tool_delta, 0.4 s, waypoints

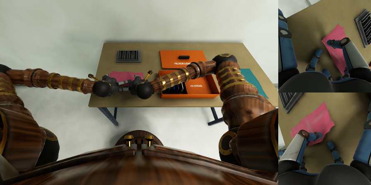R -15 646 412, -14 79 60, 18 62 -77, 34, tips 0 -25 178, 146 0 157, 0 29 180, -146 0 158. L -213 647 421, -14 79 60, -18 -62 77, 32, tips 0 25 179, 142 0 161, -1 -27 180, -145 0 158. Base. Head 0 61. Camera 1530, 0 88 48, 100 0 0

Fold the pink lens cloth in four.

R497504492500500500498t500500500i500500500m500497499r500500500 L502498496500500500503t500500500i505500496m501498502r500500500 B500500500
